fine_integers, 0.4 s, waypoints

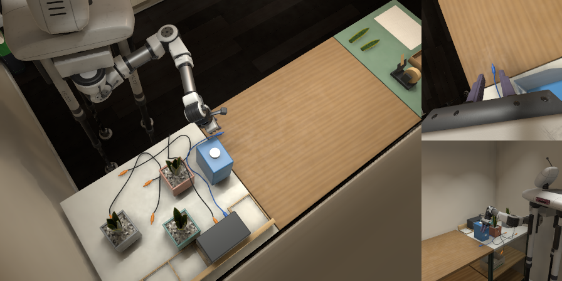R 483 444 152, -11 46 -88, 99 12 -6, 32. Base. Camera 1112 162 1465, -39 16 -91, 31 95 4
48298,44414,15214,-18123,-20069,-3886,3163,0,0,0

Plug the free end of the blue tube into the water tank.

46910,42982,7536,-18038,-20054,-5491,3163,6,5,0
